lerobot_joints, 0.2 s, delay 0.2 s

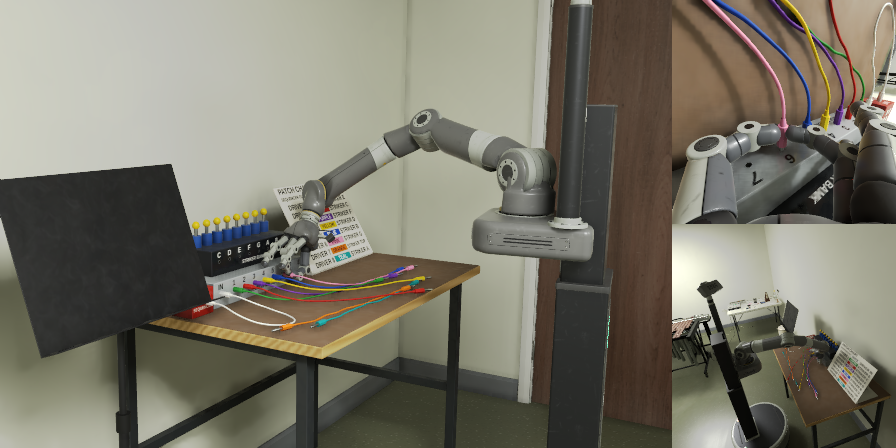R joints 39 72 42 71 -22 61 -114, 728 -24 36, 8 58 -81, 13 80 58, 5, tips 0 -16 157, 30 95 176, 0 12 159, -30 95 176. Torso joints 787. Base. Camera -202 1986 545, 36 -92 -16, -93 -37 1
{"j1.pos": 39.2, "j2.pos": 72.2, "j3.pos": 41.9, "j4.pos": 70.9, "j5.pos": -22.3, "j6.pos": 60.7, "j7.pos": -114.0, "grip.pos": 3, "thumb_x.pos": 0.0, "thumb_y.pos": -16.4, "thumb_z.pos": 156.5, "index_x.pos": 30.3, "index_y.pos": 94.8, "index_z.pos": 176.1, "middle_x.pos": 0.0, "middle_y.pos": 11.7, "middle_z.pos": 159.4, "ring_x.pos": -30.3, "ring_y.pos": 94.9, "ring_z.pos": 175.9, "t1.pos": 787.0, "forward.pos": 0.0, "left.pos": 0.0, "turn_left.pos": 0.0}

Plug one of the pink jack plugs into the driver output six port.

{"j1.pos": 37.7, "j2.pos": 73.4, "j3.pos": 41.6, "j4.pos": 66.9, "j5.pos": -22.9, "j6.pos": 62.5, "j7.pos": -114.8, "grip.pos": 0, "thumb_x.pos": 0.0, "thumb_y.pos": -0.7, "thumb_z.pos": 146.6, "index_x.pos": 30.3, "index_y.pos": 95.5, "index_z.pos": 176.3, "middle_x.pos": 0.0, "middle_y.pos": -13.5, "middle_z.pos": 142.0, "ring_x.pos": -30.3, "ring_y.pos": 94.8, "ring_z.pos": 175.9, "t1.pos": 787.0, "forward.pos": 0.2, "left.pos": 0.0, "turn_left.pos": 0.0}
